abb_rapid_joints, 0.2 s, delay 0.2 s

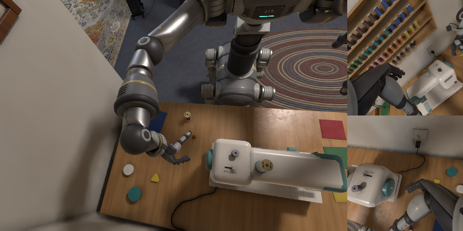R joints 114 39 -83 53 111 -95 45, 707 -234 289, -57 59 -57, 66 -8 -74, 81, tips 12 -10 103, 20 89 104, 6 90 105, -8 33 55, -18 32 50. L joints 134 23 -59 93 77 -115 64, 586 48 547, 0 0 -100, -100 0 0, 81, tips 13 10 103, 18 -89 104, 3 -89 105, -11 -90 102, -24 -88 86. Torso joints 182. Camera 812 -173 828, -35 -21 -91, -15 98 -16
T_ROB_R: MoveAbsJ [114.3,39.4,-82.6,53.4,111.4,-95.2,45.1], vmax, fine, tool0;
T_ROB_R: g_MoveTo 80.6;
T_ROB_R: Set_thumb [12.2,-10.1,103.4];
T_ROB_R: Set_index [20.3,89.4,104.2];
T_ROB_R: Set_middle [5.8,89.9,105.2];
T_ROB_R: Set_ring [-8.0,33.5,55.1];
T_ROB_R: Set_little [-17.7,32.4,49.7];
T_ROB_L: MoveAbsJ [134.2,22.8,-59.1,93.3,77.1,-115.3,64.1], vmax, fine, tool0;
T_ROB_L: g_MoveTo 80.6;
T_ROB_L: Set_thumb [12.6,10.3,103.3];
T_ROB_L: Set_index [17.7,-89.0,104.3];
T_ROB_L: Set_middle [3.4,-89.5,105.3];
T_ROB_L: Set_ring [-10.6,-90.1,102.1];
T_ROB_L: Set_little [-23.6,-87.9,85.7];
Set_torso [182.5];

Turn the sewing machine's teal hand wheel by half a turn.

T_ROB_R: MoveAbsJ [111.4,36.6,-82.1,45.6,115.9,-99.1,56.5], vmax, fine, tool0;
T_ROB_R: Set_thumb [12.3,-9.8,103.5];
T_ROB_R: Set_index [20.3,89.6,104.5];
T_ROB_R: Set_middle [5.8,89.3,105.2];
T_ROB_R: Set_ring [-8.0,33.4,55.1];
T_ROB_R: Set_little [-17.6,32.4,49.6];
